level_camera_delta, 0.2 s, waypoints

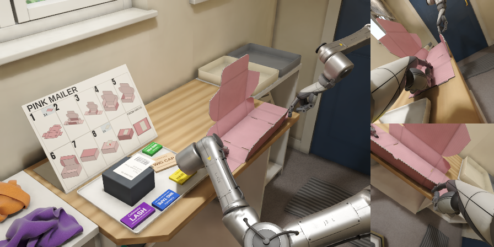R 488 740 1265, 12 98 -15, -80 18 57, 0, tips 27 86 102, 31 118 131, 5 43 72, -11 41 63. L 111 808 1028, 17 92 35, -40 39 -83, 0, tips 27 -86 102, 31 -119 131, 5 -43 69, -10 -40 63. Base. Camera 1591, 0 52 85, 100 0 0

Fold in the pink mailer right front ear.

R476500517491500504500t500499500i500500501m501500498r500500500 L500512499495500503500t500500501i498524506m500500500r500500500 B500500500
